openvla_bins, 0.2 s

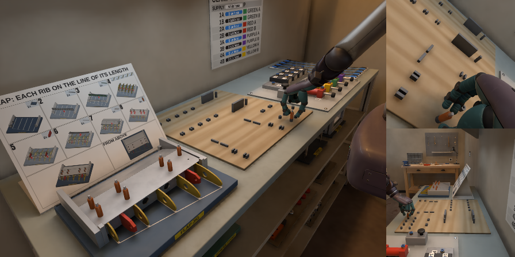R 369 -59 936, 6 88 46, -74 -27 62, 21, tips 15 29 124, 24 65 125, 6 65 125, -10 40 66, -22 39 59. Base. Camera 444, -7 -89 -46

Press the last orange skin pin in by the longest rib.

128 128 128 128 128 128 57 128 128 128 128 128 128 128 128 128 128 128 128 128 128 128 128 128 128
